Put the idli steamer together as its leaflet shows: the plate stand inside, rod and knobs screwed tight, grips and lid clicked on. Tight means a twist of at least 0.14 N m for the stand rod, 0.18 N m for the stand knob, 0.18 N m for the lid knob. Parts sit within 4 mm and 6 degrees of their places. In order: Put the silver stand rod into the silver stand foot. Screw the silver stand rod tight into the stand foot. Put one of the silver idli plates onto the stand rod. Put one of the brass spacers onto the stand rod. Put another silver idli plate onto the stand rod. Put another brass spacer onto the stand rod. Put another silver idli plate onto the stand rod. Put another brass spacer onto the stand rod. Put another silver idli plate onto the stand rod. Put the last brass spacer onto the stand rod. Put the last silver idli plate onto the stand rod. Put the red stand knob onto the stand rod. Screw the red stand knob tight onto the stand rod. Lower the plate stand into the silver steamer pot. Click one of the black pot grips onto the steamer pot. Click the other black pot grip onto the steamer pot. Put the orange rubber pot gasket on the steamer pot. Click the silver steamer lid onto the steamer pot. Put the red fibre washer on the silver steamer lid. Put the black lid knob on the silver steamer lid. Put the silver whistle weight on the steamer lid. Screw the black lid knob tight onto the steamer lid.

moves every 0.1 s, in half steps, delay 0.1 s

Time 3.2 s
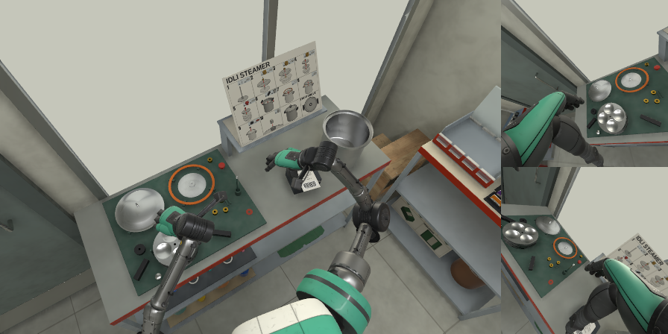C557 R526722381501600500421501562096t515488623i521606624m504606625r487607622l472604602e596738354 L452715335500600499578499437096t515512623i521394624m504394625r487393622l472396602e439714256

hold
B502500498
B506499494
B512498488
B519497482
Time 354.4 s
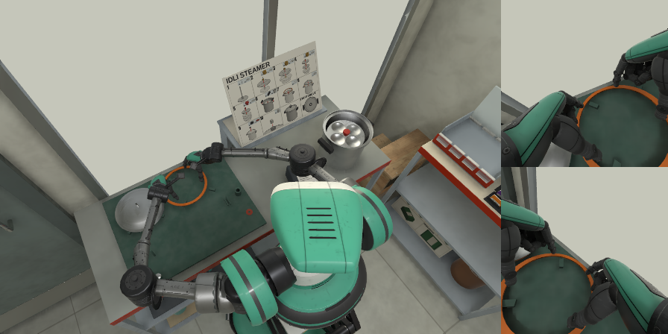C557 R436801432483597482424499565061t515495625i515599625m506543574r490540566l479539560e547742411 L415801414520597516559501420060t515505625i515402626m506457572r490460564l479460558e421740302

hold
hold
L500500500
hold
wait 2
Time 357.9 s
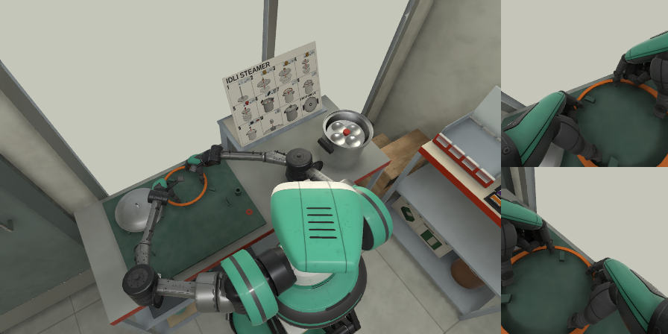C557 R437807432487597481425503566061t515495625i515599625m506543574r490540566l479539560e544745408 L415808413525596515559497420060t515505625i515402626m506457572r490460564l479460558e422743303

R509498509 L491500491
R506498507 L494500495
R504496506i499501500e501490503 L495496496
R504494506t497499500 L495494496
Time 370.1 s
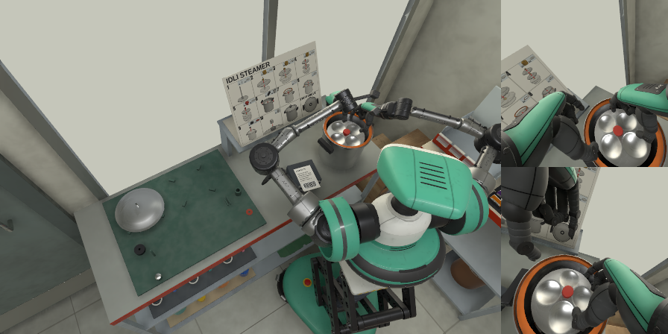C557 R608759465474596495465495594040t515511616i515590625m506543574r490540566l478539560e713724418 L589737464521598506512503401043t515492620i515411625m506457574r490460566l479461560e511717395

R398512429502482492500i501490484 L405464452498480499500t501490489i501510484e447492443
R399512427502482492500i501492492 L393488445497478501500i501509492e438506430
R401514428503484493500t500503500i500496498 L392498444497478501500t500498498i500504498e440512424
R400514430503484493500t500502500i500499499 L392502444497478501500t500496500i500505500e444518420
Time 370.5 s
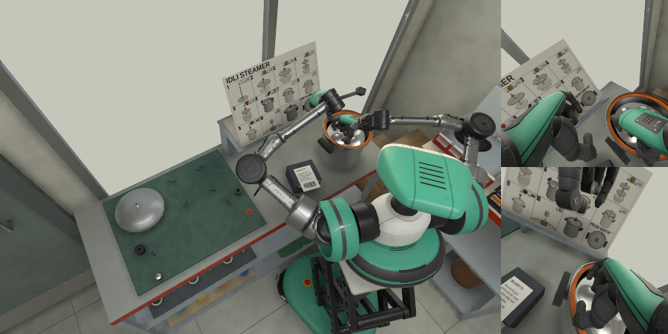C557 R586762450481598493453497588027t516518606i516576608m506543574r490540566l478539560e697721428 L569730455521598508526502403024t517481607i516425608m506457574r490460566l479461560e501714383

R402512431502482495500t500501500i500500499r500500499l500500499 L391502446497478501500t500499500i500500499e451518416
R400512430501482494500t500501500i500499500r499500500l501500500 L388502451497478503500m500500499r500500499l500500499e458518415
R400514430501484494500t500499500i500499500r500500499 L387500459497478503500t500498500i500502500m500499500r501500500l500499500e466516416
R401516428503482493500m500500499l500500499 L383502468497478501500t500502500i500501501r500500499
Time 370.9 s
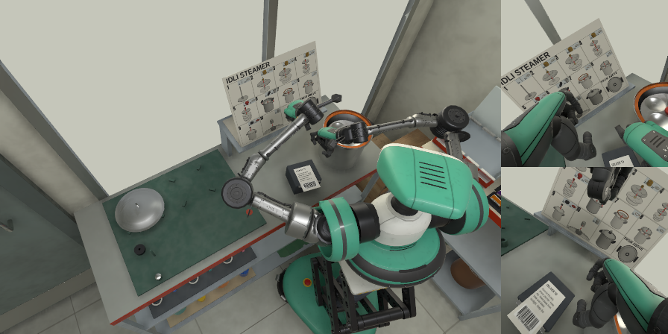C557 R563766433487599492441499581024t516520606i516574607m506543574r490540566l479539559e669718434 L542730443518598510543501410022t516479607i517427607m506457574r490460566l478461559e488719361

R405520433502482495500t500499500i500499500 L381502476497480501500t500501500i500502501m500500499l500500499
R422542445502486496500m500500499r500500499e410508490 L381500487497480501500t500500499m500501500r499500500l501500500
R442564458502490496500m500500499 L382500499499480502500t500498500i500501500
R471560478t500501500m500500501r500500501l501500501 L383500510499482502500i500501500m500500501r500500501l500500501
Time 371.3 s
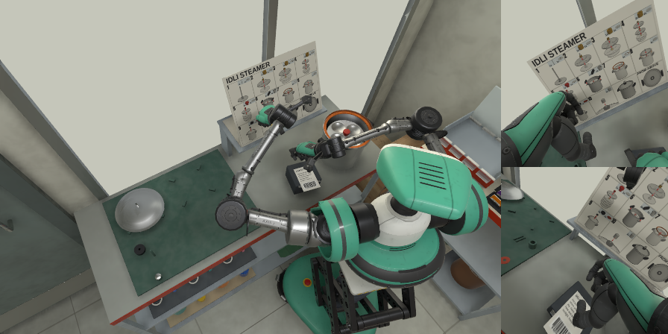C557 R546774420493599493433500574024t516519606i516573607m506543573r490540565l478539558e649720432 L516730440517598512556500417021t516479606i517429608m506457574r490460565l479461559e485723348

R490546493m500500501r500500501l501500500 L383500519499482502500i500501499l500501500
R501526503m500501500r499500500 L385500526499482502500m500500499r500500499l500500499
R502508501m500500501r500500501l500500501 L386500529499484502500i500501500m500499500r501500500l501500500
L385500531499484502500t501499500m500500501r500500501
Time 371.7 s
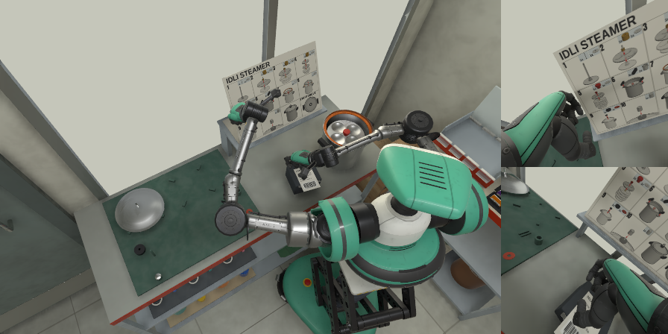C557 R545780419492599493432500574024t516520606i516573607m506544573r490540565l479539559e647723432 L491730446515598512566499425019t516478607i517430607m506457574r490460565l479461559e485724347

L383502530499484502500m500500501r500500501e503494523
L385510531501484503500t500499500e503492523
L387520530501484503500e503494528
L392534530501484503500i500499500e505500533
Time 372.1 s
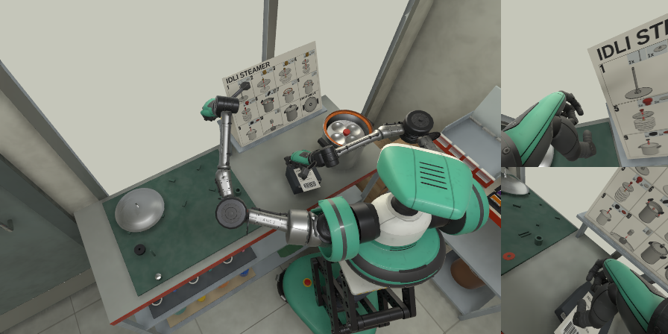C557 R545780419492599493432500574023t516520606i516573607m506543574r490540566l479539560e647723432 L466732452513598513574499433018t517477607i517430608m506457575r490460566l479461560e486723353

L396546530501486503500e506504536
L406564527501486503500e505508527
L417580524501488503500
L432592519501490503500
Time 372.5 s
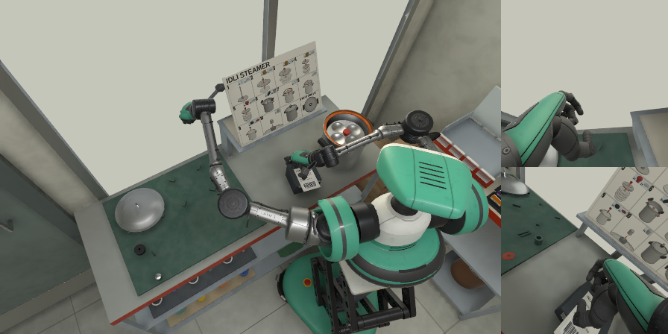C557 R545780419492599493432500574023t516520606i516573607m506543574r490540566l479539560e647723432 L448743457512598514579499439018t517477607i517429608m506457575r490460566l479461560e487724358

L448604518501492503500
L464612512501494503500
L476616509
L489612506502498501500
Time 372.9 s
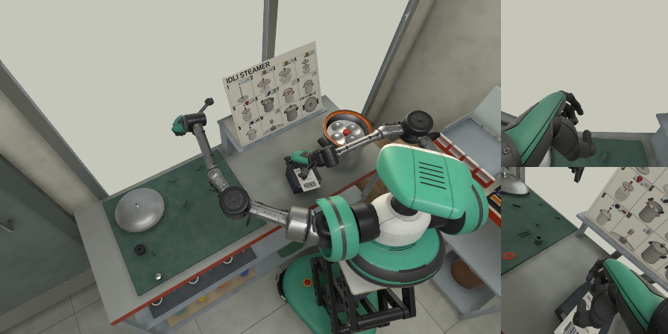C557 R545780419492599493432500574023t516520606i516573607m506543574r490540566l479539560e647723432 L437769460510599514582499443018t517477607i517429608m506457575r490460566l479461560e488731362

L497602503
L502576501
L502550501
L502524501
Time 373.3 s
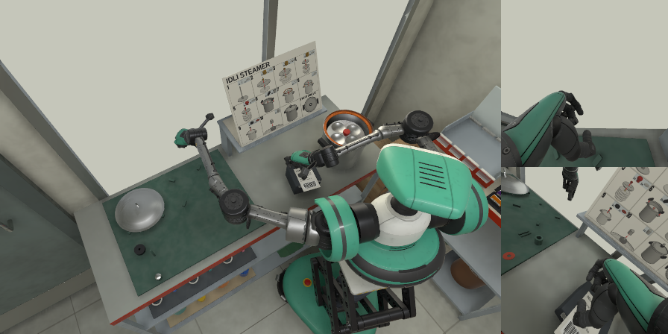C557 R545780419492599493432500574023t516520606i516573607m506543574r490540566l479539560e647723432 L436786460510598514583500444018t517477607i517429608m506457575r490460566l479461560e488736361

hold
hold
hold
B500500501
B501504509
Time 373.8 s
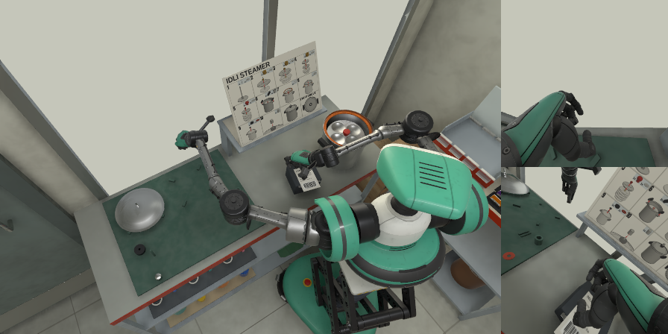C557 R544780419492599493432500573023t516520606i516573607m506543574r490540566l479539560e647723432 L436787460510598515583500444018t517477607i517429608m506457575r490460566l479461560e488737361

B504512525
B506521542
L490508498 B507527555
B507531563
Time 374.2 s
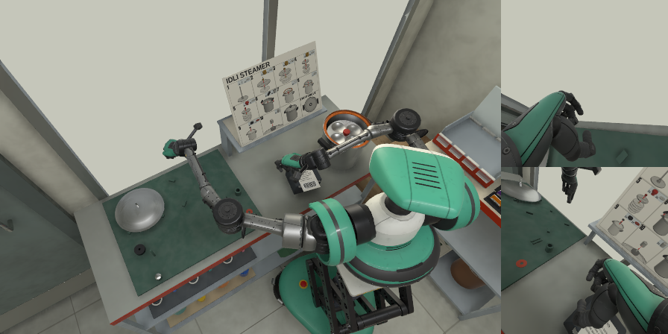C557 R528780412493599492424500565023t516520606i516573607m506543574r490540566l479539560e628723436 L416787440508598515588500453018t517477607i517429608m506457575r490460566l479461560e478737347

B508532566
L503496499500500500500 B507530562
B506526552
L505496502 B505519538
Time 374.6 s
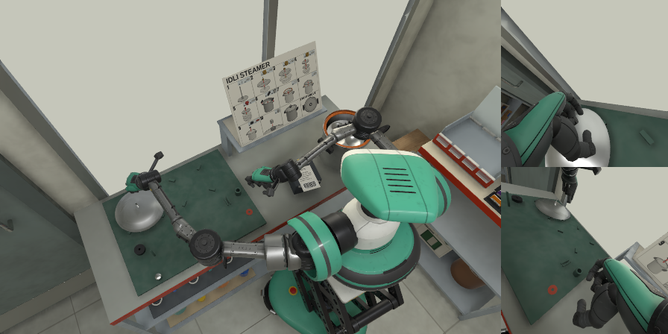C557 R505781396495599491415500552023t516520606i516573607m506543574r490540566l479539560e604723437 L390787406506598517595500468018t517477607i517429608m506457575r490460566l479461560e468737328

B503510522
hold
hold
hold
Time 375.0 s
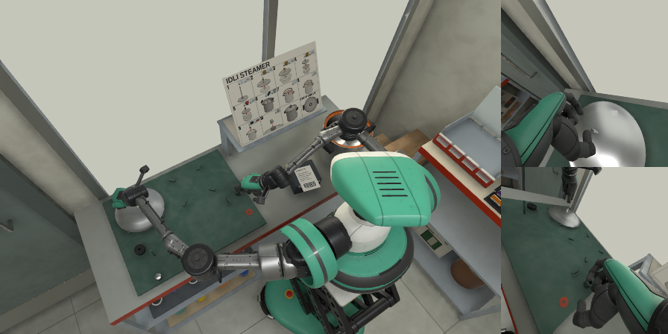C557 R499780391495599491412500548023t516520606i516573607m506543574r490540566l479539560e591723436 L383787394505598517596500474018t517477607i517429608m506457575r490460566l479461560e464737318

hold
hold
hold
hold
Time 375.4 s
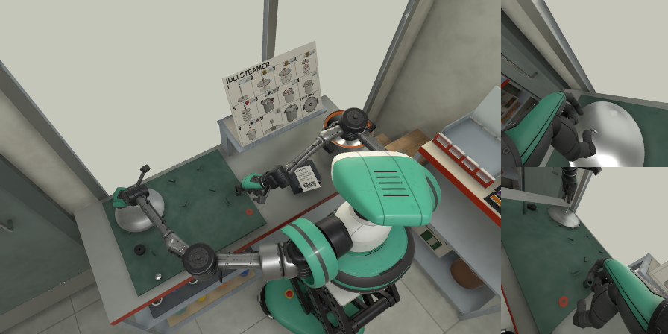C557 R498780391495599491412500548023t516520606i516573607m506543574r490540566l479539560e591723436 L383787394505598517596500474018t517477607i517429608m506457575r490460566l479461560e464737318

R502504501 L503500499
R501528498 L502516496
R499558497 L499532493
R497586497 L498534495
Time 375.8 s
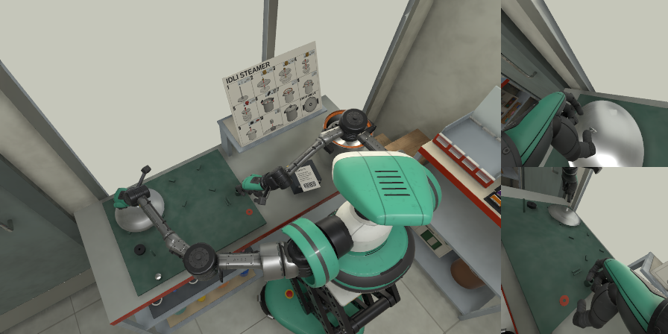C557 R499785390495599491412500548023t516520606i516573607m506543574r490540566l479539560e591724436 L383789394505598517596500474018t517477607i517429608m506457575r490460566l479461560e464737318

R498600495e488546492 L499526497
R500586496499500502500e492538494 L500514500
R501558498
R501528498
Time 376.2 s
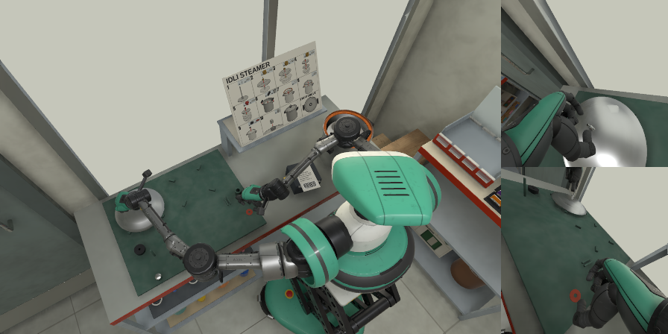C557 R498804390495599490412500548023t516520606i516573607m506543574r490540566l479539560e589735435 L383794393505598517596500474018t517477607i517429608m506457575r490460566l479461560e464739318

hold
hold
hold
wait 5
R502518501500498500500 L501518498
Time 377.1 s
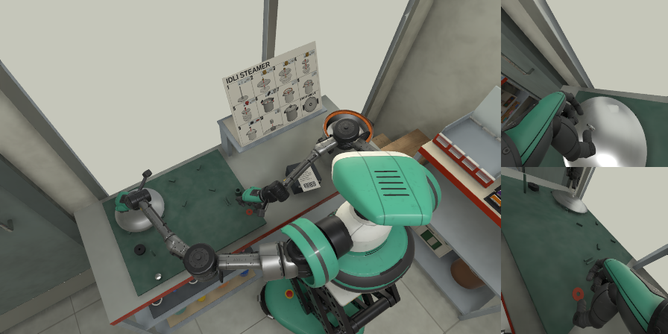C557 R498805389494599490412500548023t516520606i516573607m506543574r490540566l479539560e589736435 L383794393505598517596500474018t517477607i517429608m506457575r490460566l479461560e464739318

R503536503 L501536498499500502500
R503542503 L502542501
R501534503 L499532502
R503520499 L500518500
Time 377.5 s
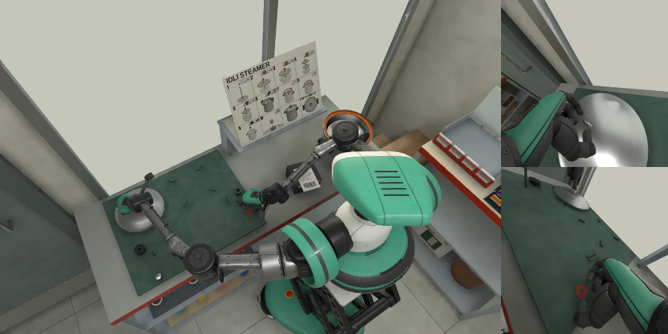C557 R498811390495599490412500547023t516520606i516573607m506543574r490540566l479539560e589739435 L383800393504599516596500473018t517477607i517429608m506457575r490460566l479461560e464741318

R503508499
Ri500500501
Rm500500499r500500499l500500499
Lt500497500i500503500
Rm500500498r500500498 L500500500t501495500i501505500
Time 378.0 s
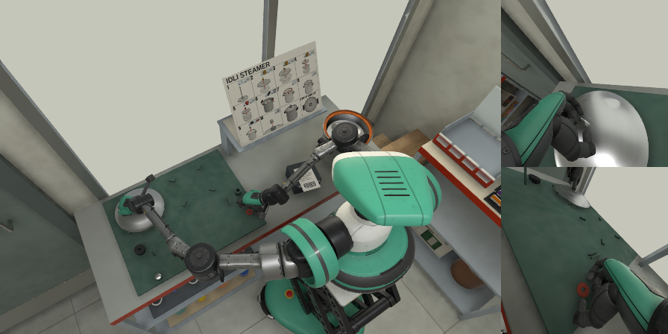C557 R498812390494599490412500547023t516520606i517573607m506543574r490540566l479539559e589740434 L383802393504599516596500474018t517476607i517429608m506457575r490460566l479461560e464741319

L500500500500498500500i501505500
Li501505500
Li500505500
Lt500499500i500505500
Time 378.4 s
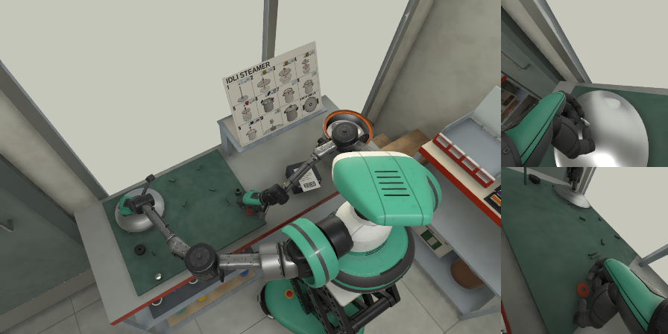C557 R498812390494599490412499547023t516520606i517573607m506543572r490540564l478539559e589740434 L383802393504599516597501474010t518472607i518435608m506457575r490460566l479461560e464741319

Lt500498500i500505500
Ri500499500l500501499 Lt500496500i501505500
Rt500502500i500497500m500500498r500501498l501501498 Lt500496500i501505500
Rm500500497r500500497l501501497 Lt500496500i501505500
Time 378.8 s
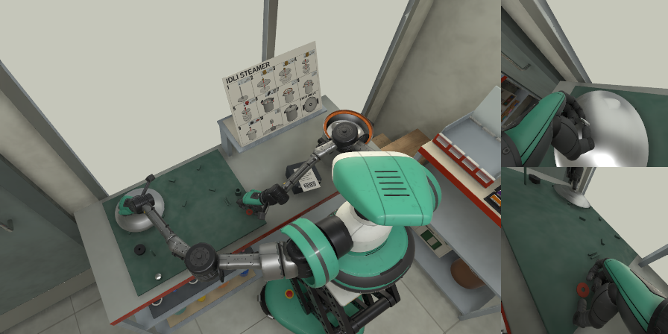C557 R498812390494599490412499547023t516520606i517573607m506543572r490540564l478539559e589740434 L383802393504599516597501474005t518469607i518441608m506457575r490460566l479461560e464741319

Rt500503500i500497500m500500497r500500497 Lt500497500i500505500
Ri500497500m500500497r500500497l500500498 Lt500497500i500505500
Rt500503501m500500497l500500498 Lt500501499i500501499
Rt501503501i500498500m500500497r500501498 Lt501498497i501503497m500500498r500500498l500500499
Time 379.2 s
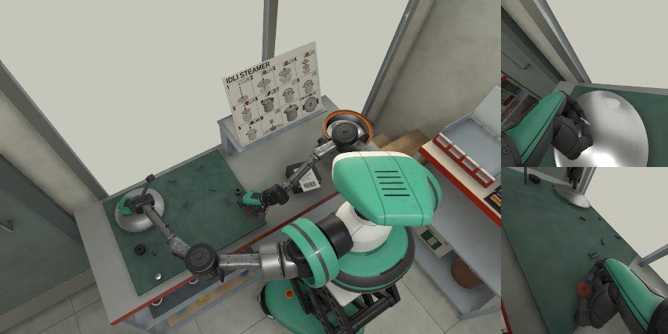C557 R499812390494599490412500547019t516522605i517570606m506543568r490541561l479540555e589740434 L383802393504599517597501474000t517465607i519446609m506457574r490460566l479461560e464741319

Rt501503501i500498500m500501498l500501498 Lt501495497i502506496m500500497r500500497l500500497
Rr499501498 Lt500493497i501507496m500500497r500500497
Rt501503500i500498500 Lt500493497i501507496m500500497r500500497l501500497
Rt501503500 Lt501492497i501508496m500500497r500500497
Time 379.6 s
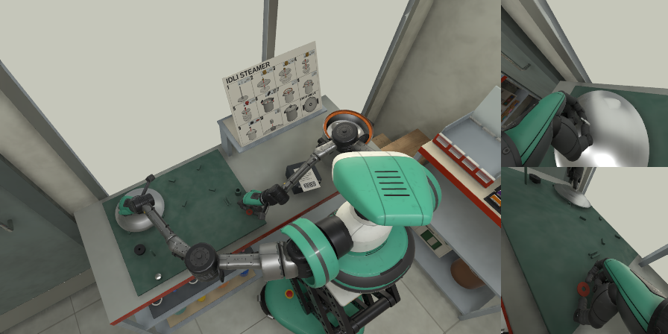C557 R499812390495599490412500547016t516525605i517567606m506544566r490542558l478541553e589740434 L383802393504599517597501474000t517465606i519447607m506457571r490460563l479461557e464741319

Ri500498500 Lm500500497r500500497l501499498
R500502500t500502501 L500498500m500500497r500500497l500500498
R500500500t500502501i500498500 L500494500t501492496m500500497l500500498
R500496500t500502501 L500490500m500500497r500499497l500500498
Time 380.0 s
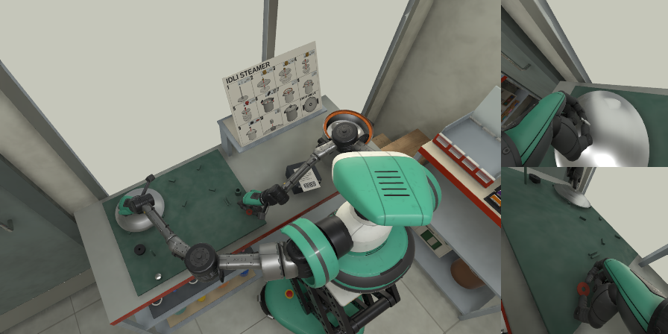C557 R499812390494599490412500547013t517527605i518566606m506544566r490542558l478541553e589740434 L383802393504599517597501474000t518465606i520447608m506456568r490460560l479460555e464741318

R500490500t500503500i500498500e498488499 L498488499i501508495m500500497l500499498
R500486500i500498500 L500484500
R501484498t500502500i500498500 L500482500m500499498r499499499l500499499
Rm500500501r500500501l500500501 L501486498
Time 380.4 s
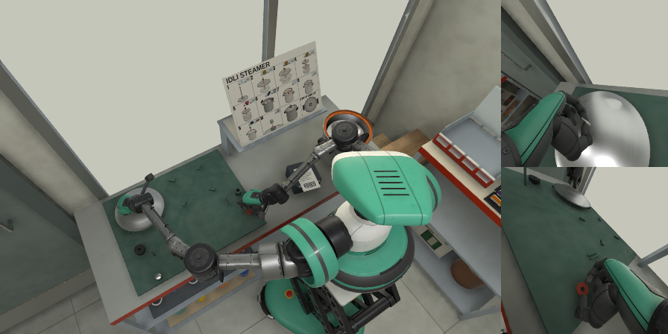C557 R498811390495599490412500547011t517529606i518565607m506544566r490542558l478541553e589738435 L383800393504599516597500474000t517465606i522448608m506456564r490459557l479460552e464740318

Rr500500502
Rm500500502 Lt502492496m500499499r500499499l500499499
hold
R500496500 L502496501
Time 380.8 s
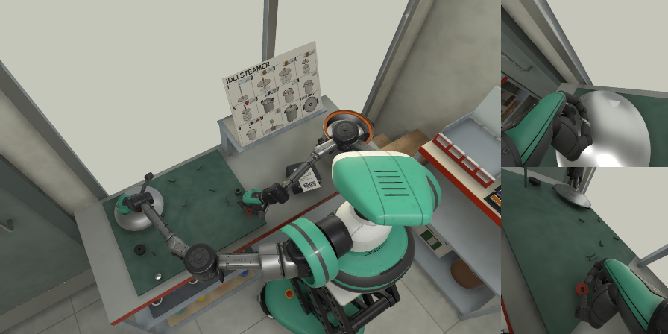C557 R499810390494599490412500547011t517529606i518565607m506544567r490542560l478541554e589738435 L383799393504599516597500474000t517465606i522448608m506455563r490458556l478459551e464740318

R500474500 L509478500
R502448501l501499501 L518456499500502500500
R502426501e506458507 L546452497500506500500
R501412498e507452508 L577464496500512500500
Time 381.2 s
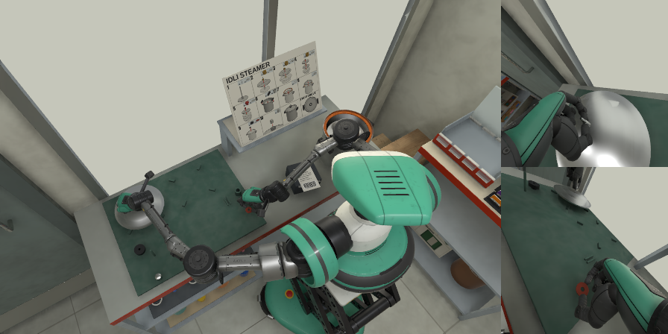C557 R498803390494599490412500547011t517529606i518565607m506544568r490542560l478540554e590733436 L385794393504599516596501474000t518465606i522448608m506455562r490458556l478458551e464738313

R501404498e508452506 L592474496500514500500
R501402498e509454504 L594476497500514500500
R500400500e505452498 L596476498499514497500
R500402500e504454495 L596476498499514497500
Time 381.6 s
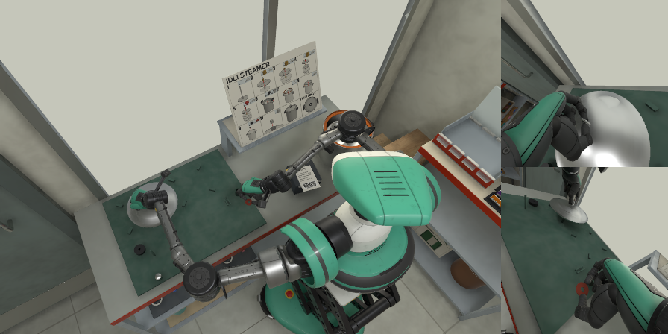C557 R498783390494599490412500547011t517529606i518565607m506544568r490541560l479540555e592723436 L404788392504599516594502465000t518465606i522448608m506455562r490458556l478458551e466735299

R501402498e506456496 L596476498501514498500t503492496i499509494r500499500
R501402498e506462496 L597476498501514498500
R502402501e507460494 L597476498499514497500
R501400503e506458492 L596474498499514497500
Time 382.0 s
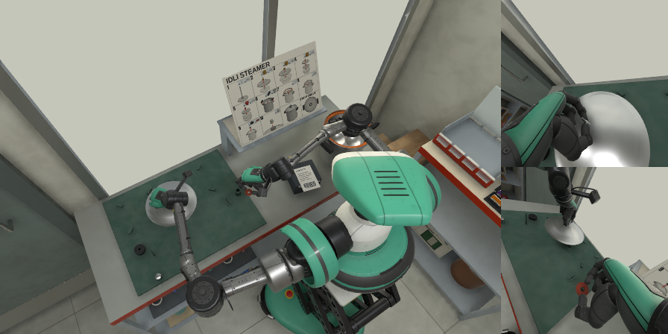C557 R499765390495599491412500547011t517529606i518565607m506544568r490541560l479540555e593716436 L422784391506599516590501457000t518465606i521448608m506455562r490457556l478458551e469732292

R505404504e504462491 L597476496499514497500
R506404507e509462491 L596476498500514500500
R511404514 L596476498500514500500
R517408521498502499500 L596478498499514497500
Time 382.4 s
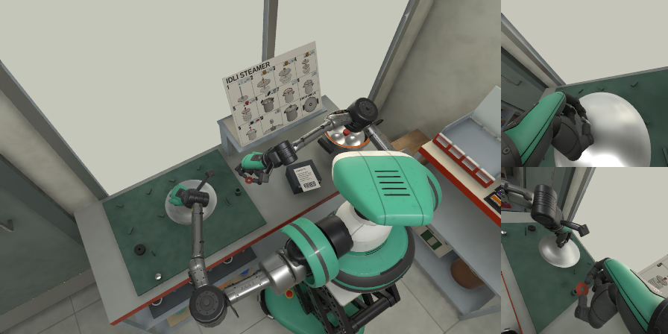C557 R499741392495599491412500547011t517529606i518565607m506544568r490541560l479540555e595706434 L445778391507599515585502447000t520465606i521448608m506455562r490457556l478458551e473729284

R524408529497504501500 L596474502499514497500
R530414536499504502500 L597474505499514497500
R536424545499504502500 L596474511499516497500
R542432552497506501500e543478511 L594474515501516498500
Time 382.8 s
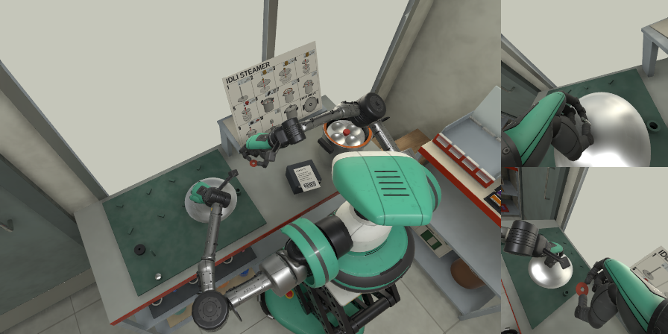C557 R504725397494599490413500549011t517529606i518565607m506544568r490541560l479540555e599702434 L462774390510599514580501440000t520465606i521448608m506455562r490457556l478458551e473729283

R547444561497508501500 L592474520500516500500
R553452568497508501500 L589474525500516500500
R555464571497506501500 L588472534499516497500
R557474572497508501500 L587472540499516497500
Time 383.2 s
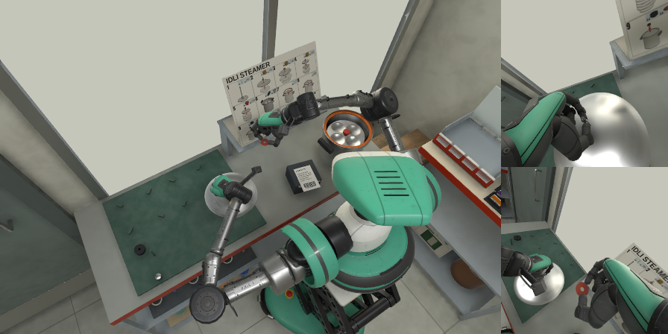C557 R515711412492599488416500554011t517529606i518565607m506544568r490541560l479540555e612700439 L484768395511599513572501430000t520465606i521448608m506455562r490457556l478458551e469731292

R558482575499508502500 L585472545500516500500e471502588
R560488576497508501500 L581474548500516500500e476494595
R562494577497508501500 L577472553500516500500e482498602
R562498577497508501500 L575472556500516500500e490498608
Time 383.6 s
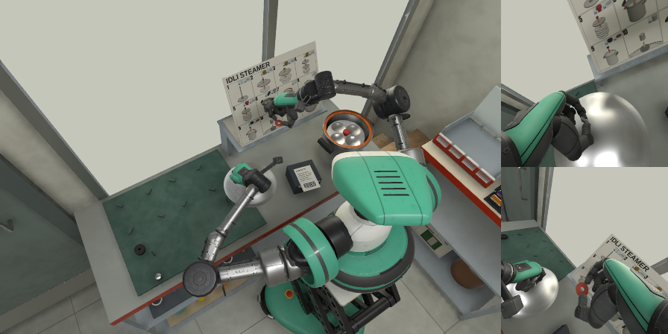C557 R527708428490599487419500559011t517529606i518565607m506544568r490541560l479540555e625703443 L502762405513599511563501422000t520465606i521448608m506455562r490457556l478458551e464731313

R560498576497508503500 L575472558501516498500e501492608
R560500576497508503500 L573472557501516498500
R560500576497508501500 L573472557501516498500
R560500576497510501500e555516501 L573470557500514500500
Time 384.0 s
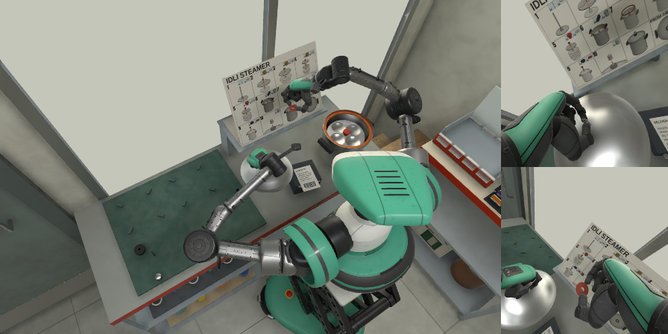C557 R540708444487598485423500564011t517529606i518565607m506544568r490541560l479540555e637708445 L518757417515598509553500415000t520465606i521448608m506455562r490457556l478458551e465729335

R561500574497510501500 L573472557500514500500
R563498575499508502500 L575472556502516501500
R562502577499508502500 L575472556503516499500
R560508576497508501500 L571472557501516498500e541480574
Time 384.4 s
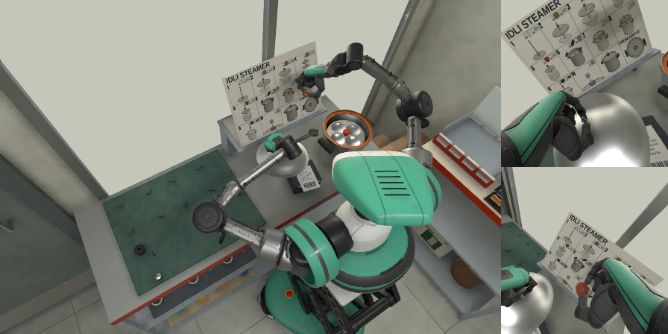C557 R551708458485598484427500568011t517529606i518565607m506544568r490541560l479540555e645711445 L532752428515599508545500411000t520465606i521448608m506455562r490457556l478458551e470727350

R553528568497508501500e542522495 L563474551501514498500e542480563
R544548558499508502500 L555478543503512499500e537484550
R532558536 L540482532503508499500
R518562519500502500500 L527490519500506500500
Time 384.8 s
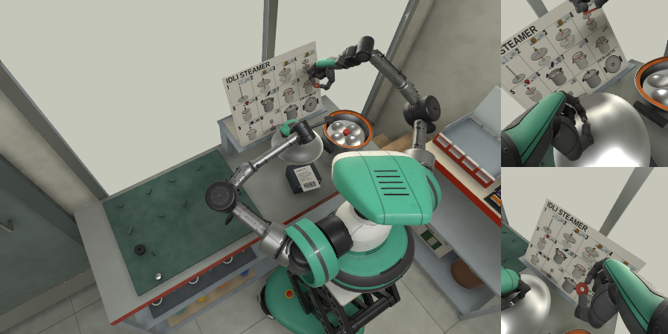C557 R563715474483597484431500573011t517529606i518565607m506544568r490541560l479540555e656718444 L547746440517598506534500406000t520465606i521448608m506455562r490457556l478458551e481722366

R505550504 L512492508
R500536500
R498518499 L498498499
hold
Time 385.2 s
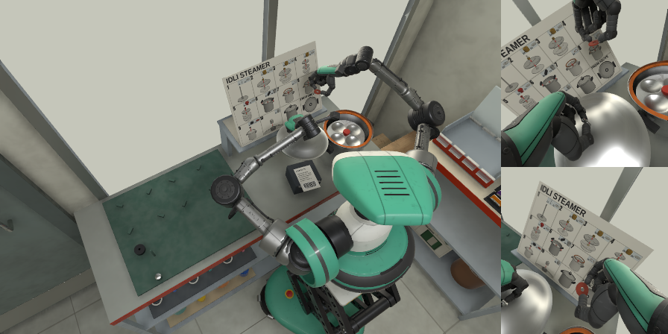C557 R565725476483597483431501573011t517529606i518565607m506544568r490541560l479540555e660722443 L549746442517598506533500406000t520465606i521448608m506455562r490457556l478458551e482722367

R501498498
hold
hold
hold
